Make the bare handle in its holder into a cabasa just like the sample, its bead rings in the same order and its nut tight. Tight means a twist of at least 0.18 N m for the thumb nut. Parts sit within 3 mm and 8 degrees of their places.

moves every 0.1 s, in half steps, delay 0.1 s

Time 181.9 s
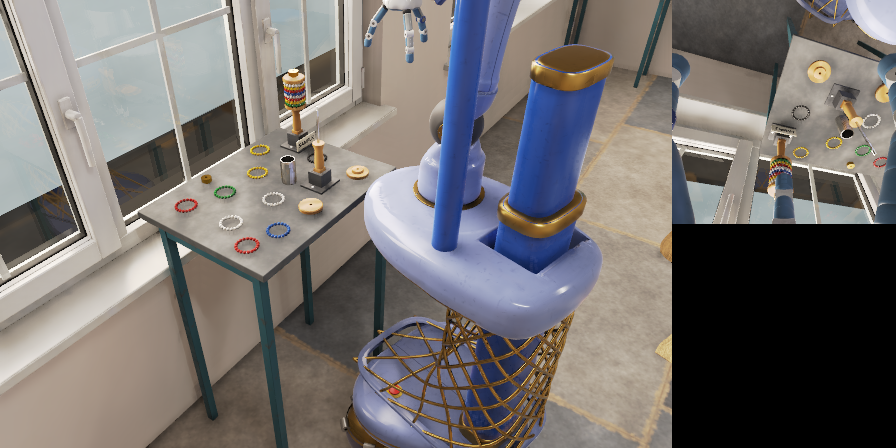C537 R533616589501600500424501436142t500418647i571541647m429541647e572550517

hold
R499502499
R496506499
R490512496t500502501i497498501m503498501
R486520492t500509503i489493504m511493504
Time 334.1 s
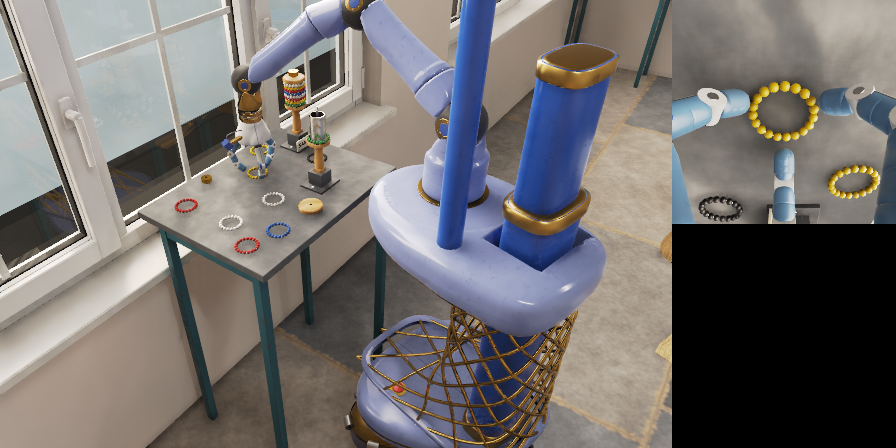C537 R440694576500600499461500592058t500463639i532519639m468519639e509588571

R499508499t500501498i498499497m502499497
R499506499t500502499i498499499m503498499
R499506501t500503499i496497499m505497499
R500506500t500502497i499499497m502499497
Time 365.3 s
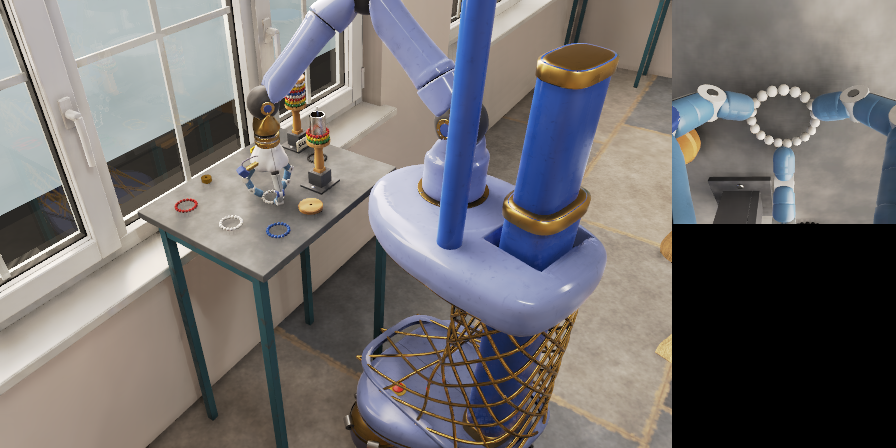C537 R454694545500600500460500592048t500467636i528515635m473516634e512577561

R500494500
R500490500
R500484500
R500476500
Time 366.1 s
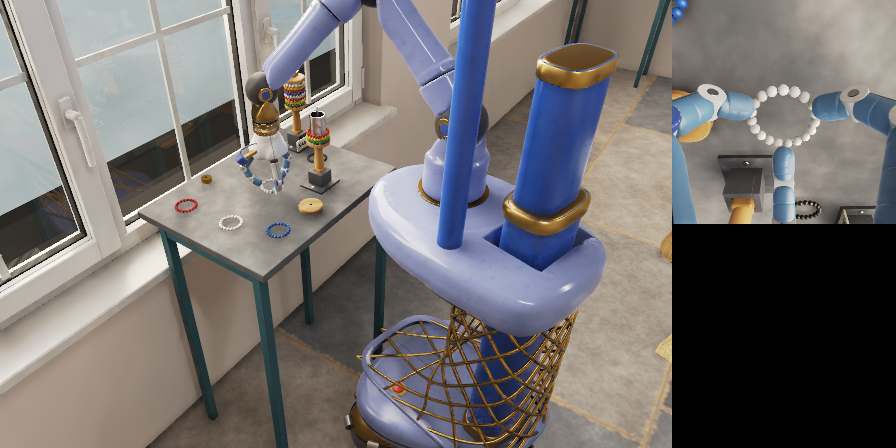C537 R454683544499600500460500592048t500467636i528515635m473516634e517571559

R504440504499494499500
R504438504500492500500e533478496
R504436504500492500500e533478496
R506436503500494500500e531478491
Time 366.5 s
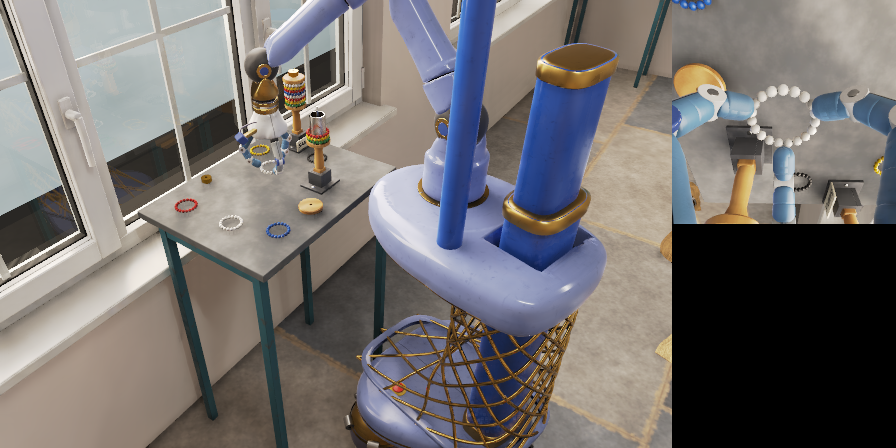C537 R455669545499600499455500589048t500467636i528515635m473515634e524566558

R506436503500494500500
R507436504499492499500
R510440507499492499500
R514444508
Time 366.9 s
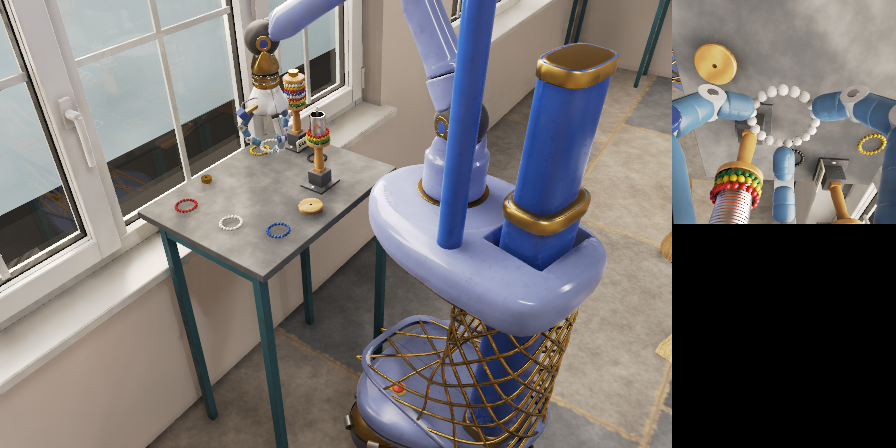C537 R457655546499600499450500587048t500467636i528515635m473515634e531561554

R518444513501498499500
R523444517501498499500
R528448520t500503498i497500499m502497499
R534454520499500499500
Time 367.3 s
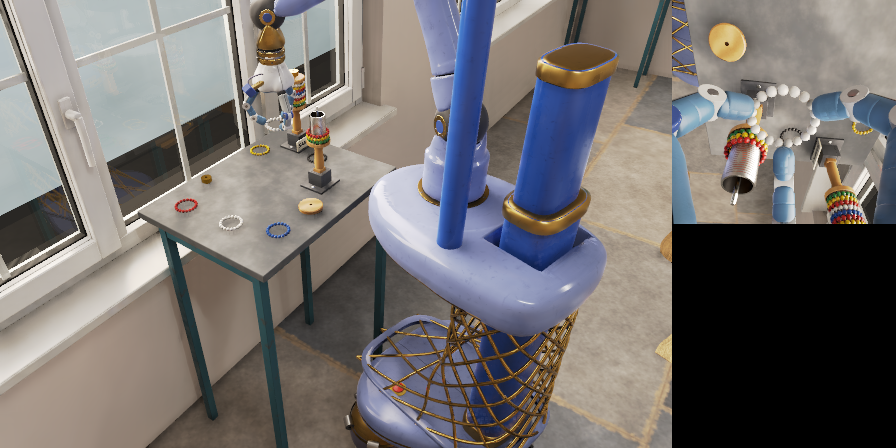C537 R462643550499600500449500586048t500467636i528515635m473515634e539556549

R538464521e537484480
R538474524
R538486527
R541494527
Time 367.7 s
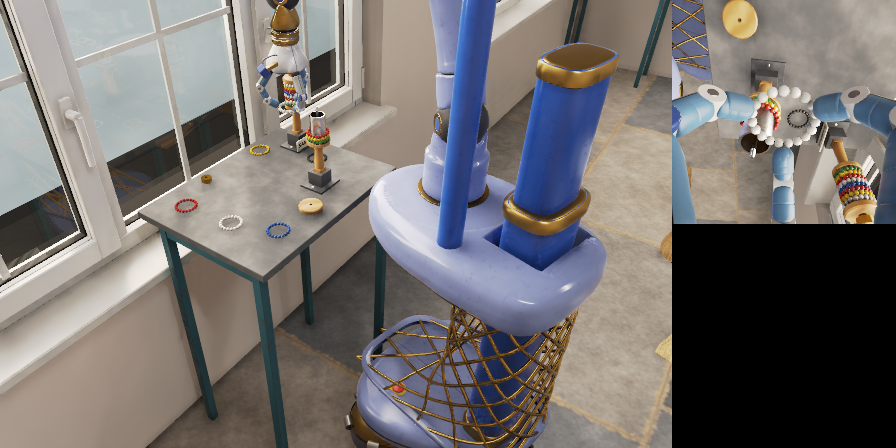C537 R470637555499600499449500586048t500468635i527516635m472515635e547552543

R544500527
R544504527
R537506525
R530508521
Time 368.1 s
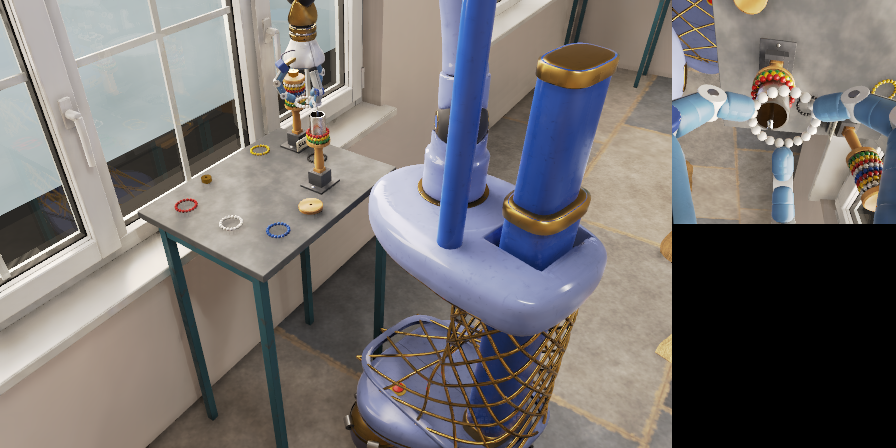C537 R479638561499600499449500586048t500468635i528516635m472515635e552550535

R524512515
R517516511
R510520507i497498499m504499498
R503522503
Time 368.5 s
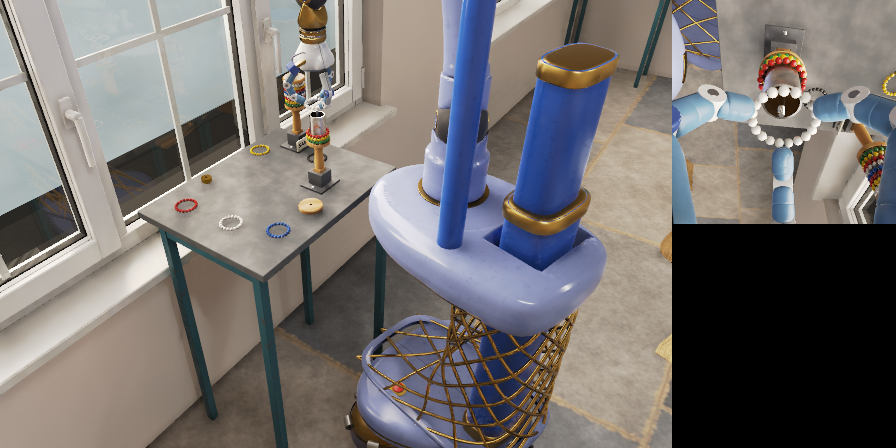C537 R483641563499600499449501586048t500468635i528516635m472515635e552550534

R501518499
R501514499
R501510501
R501506501
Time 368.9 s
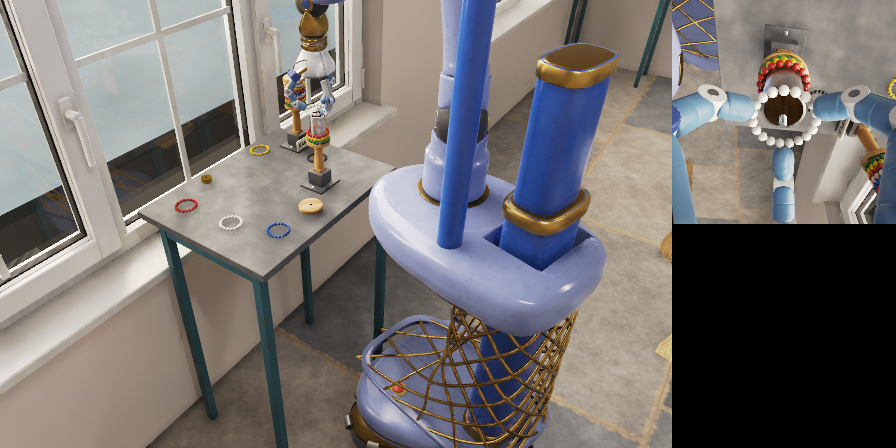C537 R483645563500600499449501586048t500468635i528516635m472515634e552550536

hold
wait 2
R500500500
R500502500
R499506499
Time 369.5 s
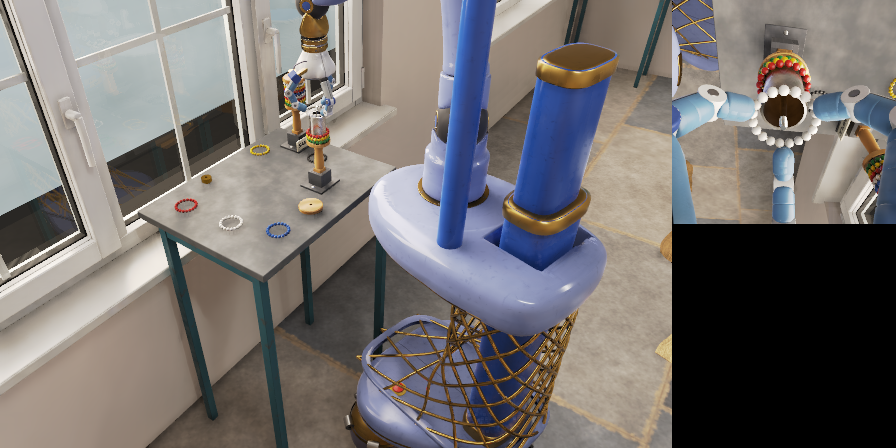C537 R483645563500600499449501586048t500468635i528516635m472515634e552550537

R500508497
R501510499
R501512499e501504516
R500514500
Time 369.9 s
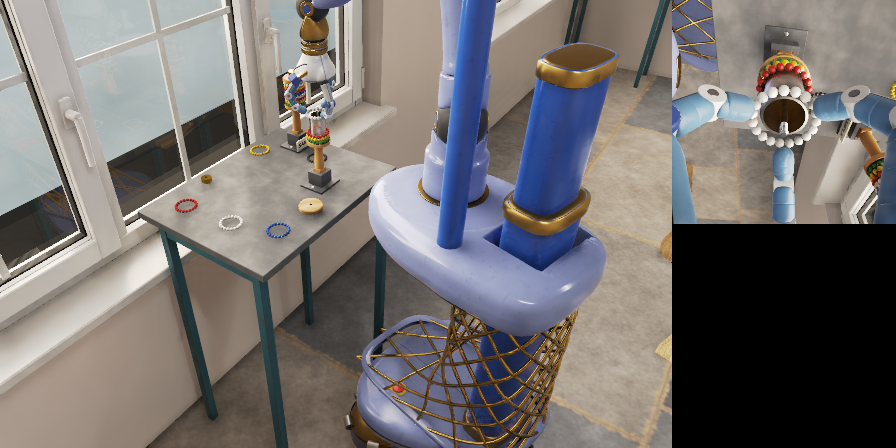C537 R483648563500600499449501586048t500468635i528516635m472515634e552551539

R499518501
R499522499
R501524499
R500524500
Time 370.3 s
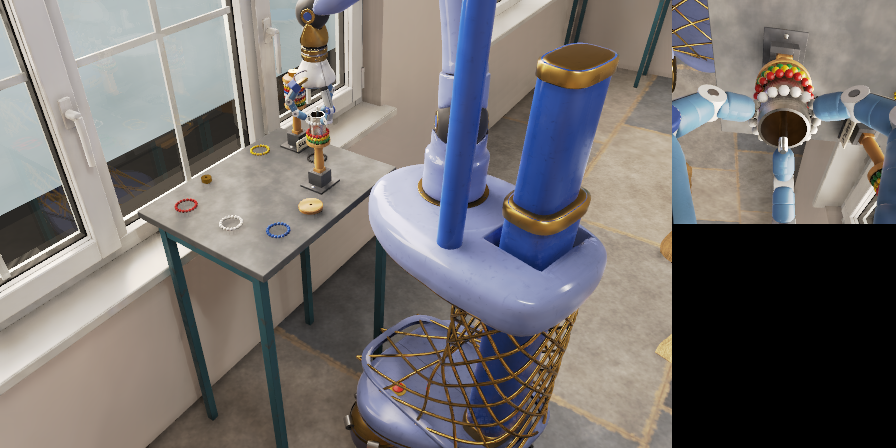C537 R483652563500600499449501586048t500468635i528516635m473515634e552552543

R499522501
R499518501
R500510500
R500504500
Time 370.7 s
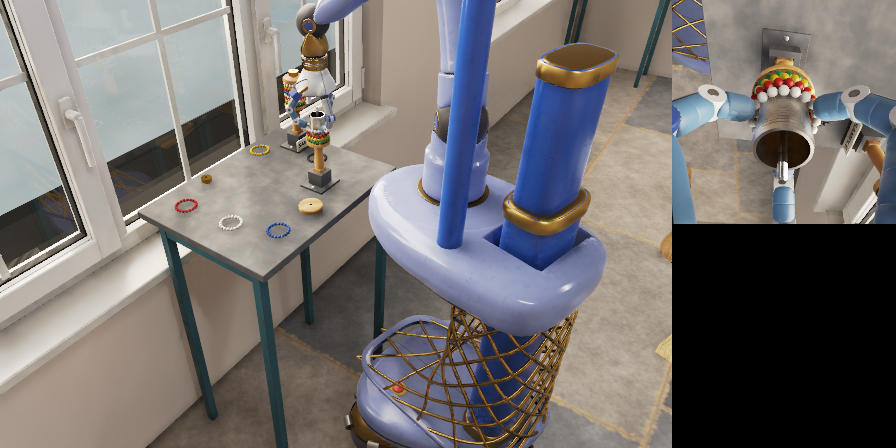C537 R483656563500600499449501586048t500468635i528516635m473515634e550553546

Rm504499499
R500500500
hold
Rt500502500i497499499m503499499
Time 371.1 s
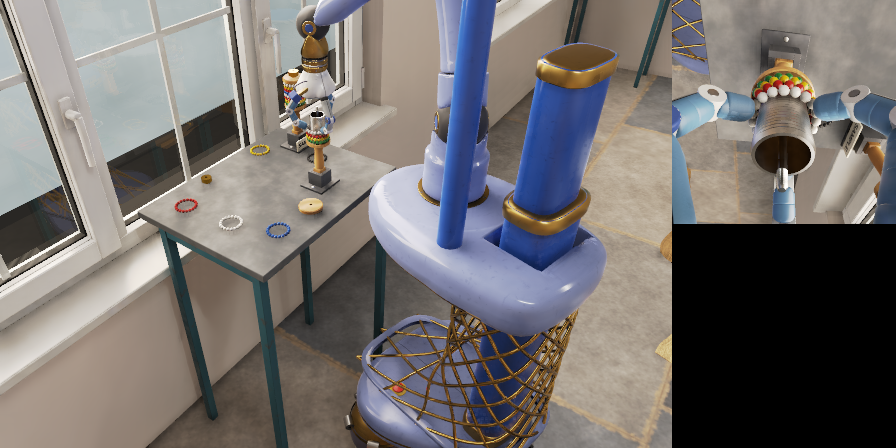C537 R483657563500600499449501586048t500468635i528516635m473516634e550553546

Rt500501500i499500500m501500500
Rt500499501i500500501m499500501
Rt500498502i501501502m499501502
Ri502501503m498501503
Rt500496504i503502503m496502504
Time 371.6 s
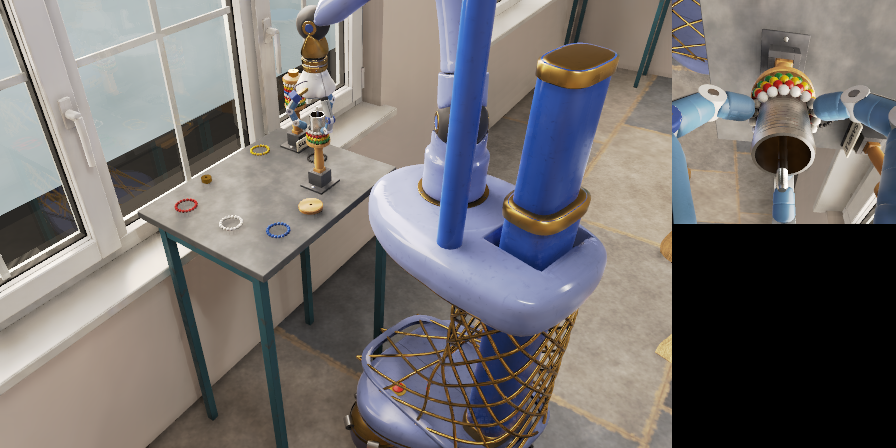C537 R483657563500600499449501586051t500466637i530517637m471517637e550553546

Rt500496503i503502502
Rt500497502m497502502
hold
hold
hold
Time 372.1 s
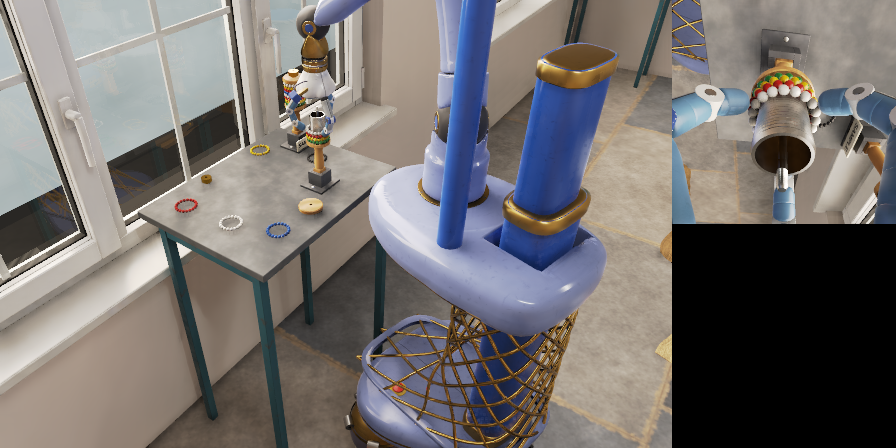C537 R483657563500600499449501586058t500463639i532518639m468519639e550553546

hold
R500494500
R500488500
R500480500
R501470501
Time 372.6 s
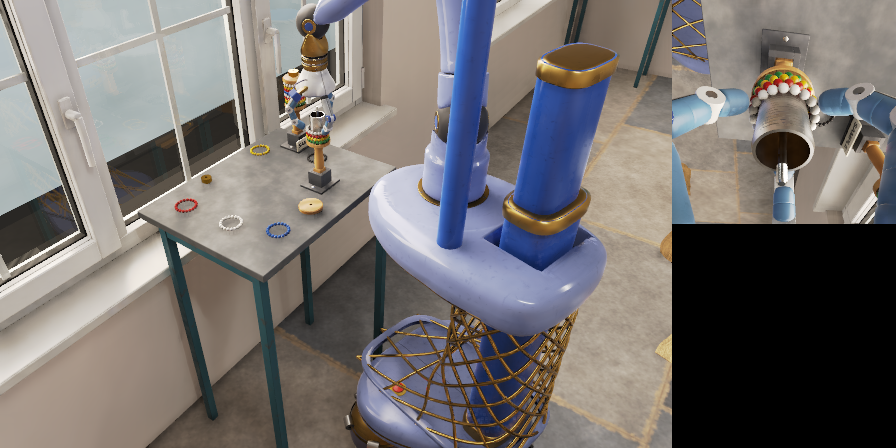C537 R483655563500600499449501586058t500463639i532518639m468519639e551552544

R501458499
R501450499t500500499m500500499
R499450493
R494456486500502500500
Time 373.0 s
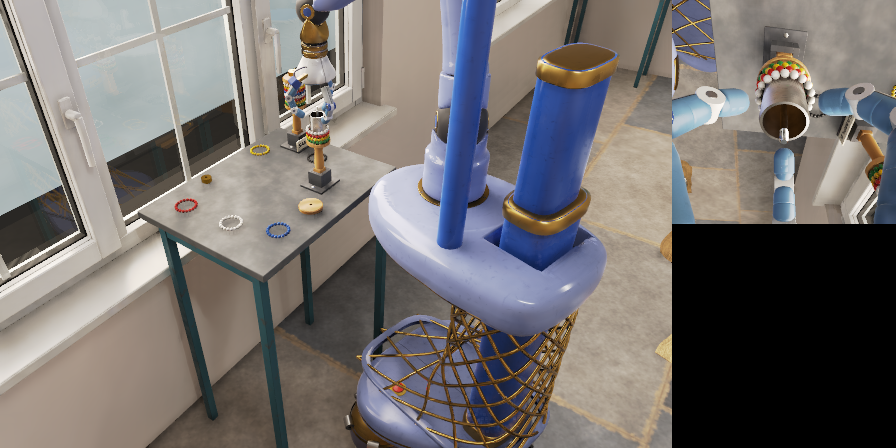C537 R483645563499600499449500586058t500463639i532518639m468519639e552550535

R487464473500504500500
R480472463499506499500
R474484449499510499500
R467496439500510500500
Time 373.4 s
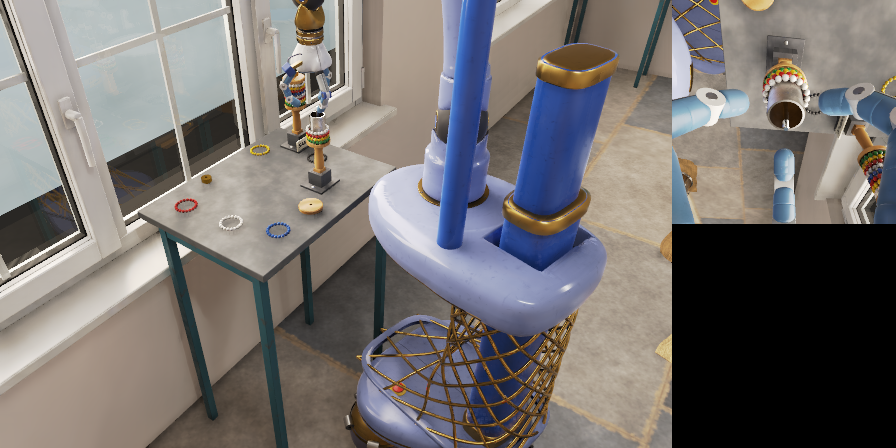C537 R479638556500600499452500588058t500463638i532518639m468519638e551549530

R467506434500510500500e490504527
R469514435500510500500e486506534
R473528439499508501500
R474542441499504501500
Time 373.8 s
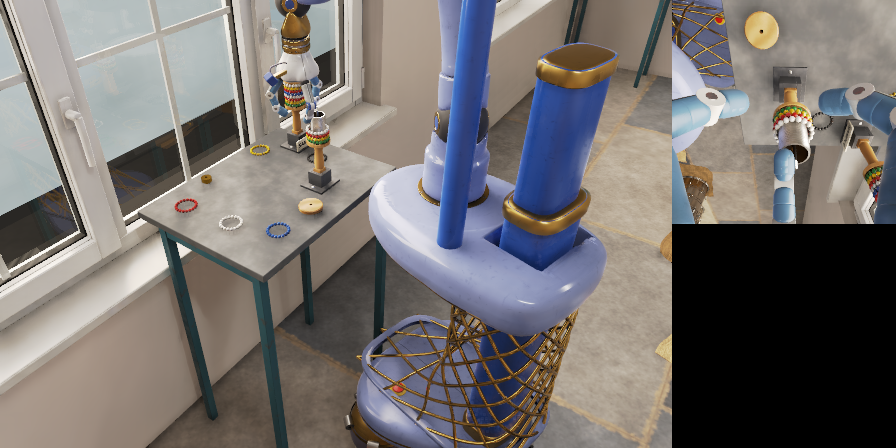C537 R472641540500600500460500592058t500463638i532518639m468519638e548551536

R474554446
R476564451
R479568453499502501500
R480568455
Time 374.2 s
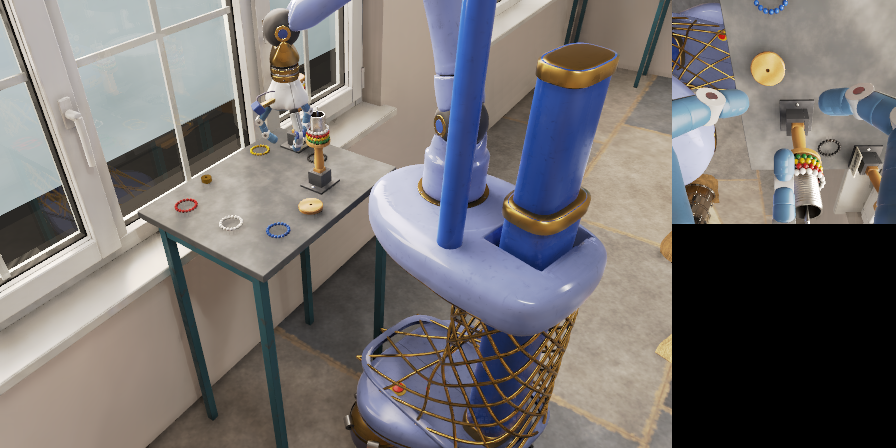C537 R467655529500600500461500592058t500463638i532518639m468519638e537555544

R477570455
R477570455e435532517
R479568456
R481566459
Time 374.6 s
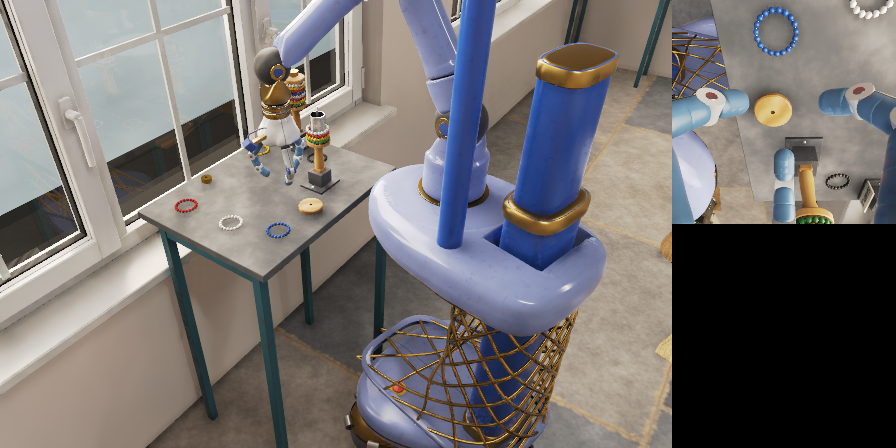C537 R463668520500600499461501592058t500463638i532518639m468519638e522562547

R484564468
R489560475
R493556484
R497552492
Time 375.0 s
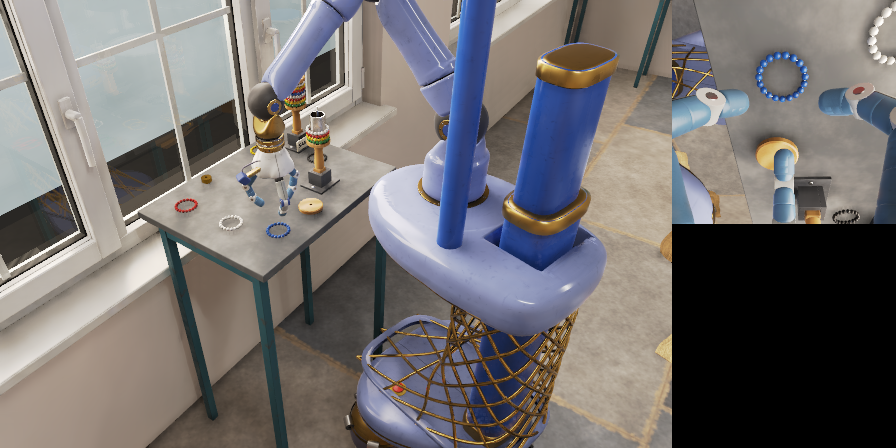C537 R459682513500600499461501592058t500463638i532518639m468519638e511568546

R499542496e475524503
R499532499
R499520501
R500512500
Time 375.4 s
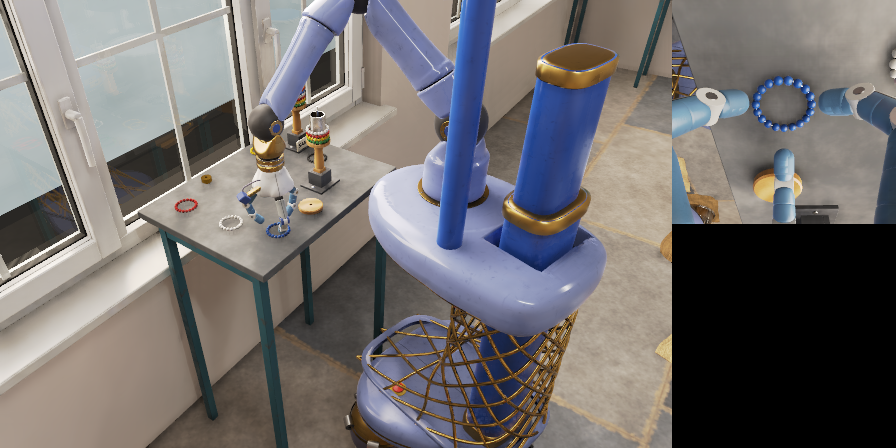C537 R459692512500600499461501592058t500463638i532518639m468519638e507573546

hold
hold
hold
R501506501
R503510503
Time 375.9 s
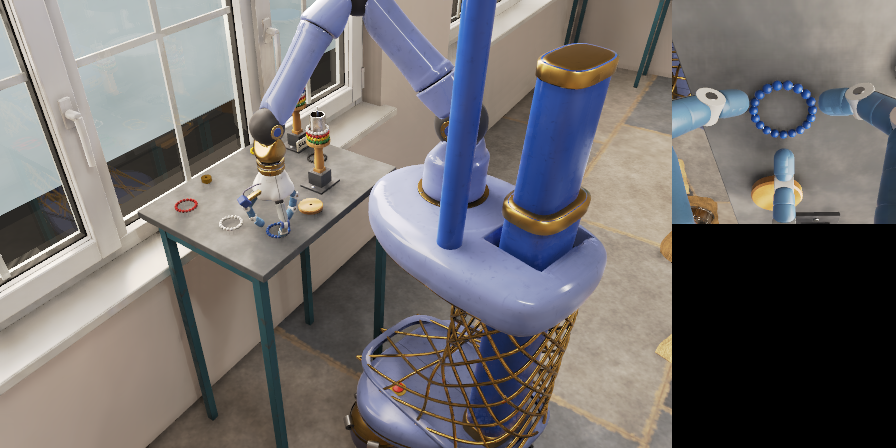C537 R459692512499600499461500592058t500463638i532518639m468519638e506573546

R501510501
R500508500
R500508500
R501506501t500502498i498499497m502499498
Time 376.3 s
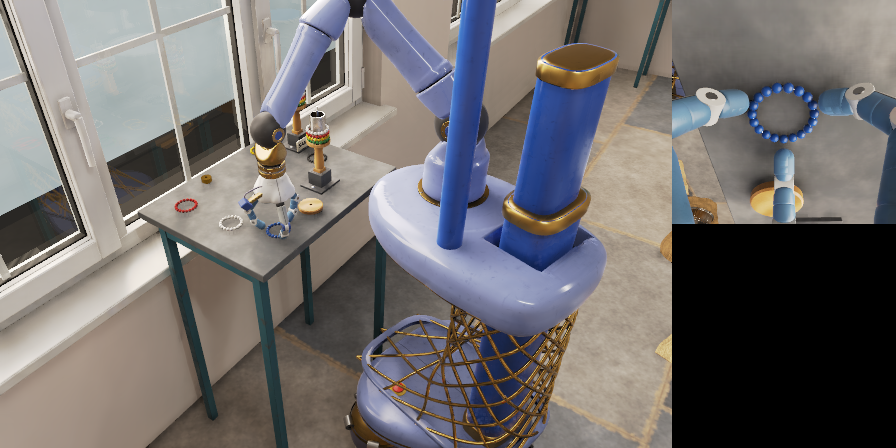C537 R459695512499600499461500592058t500463638i532518639m468519638e505574546

R501506501t500502500i498498499m503498499
R500506500t500504500i496497499m505497499
R499506499t500502497i499499497m502499497
R499506501t500501500i498499499m501499499
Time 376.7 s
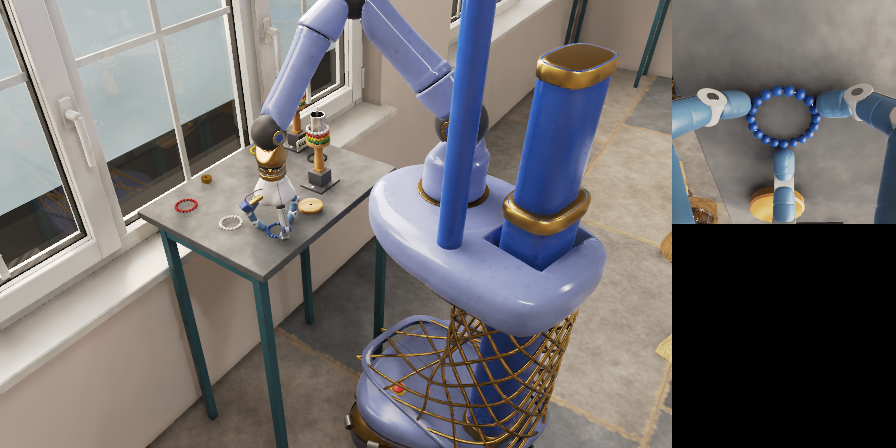C537 R459696512499600499461501592053t500465638i530517637m471517637e504574546

R499508501t500503500i495497498m504498498
Rt500503501m504498500
R500506503t500504499i495497498m505497498
hold
hold
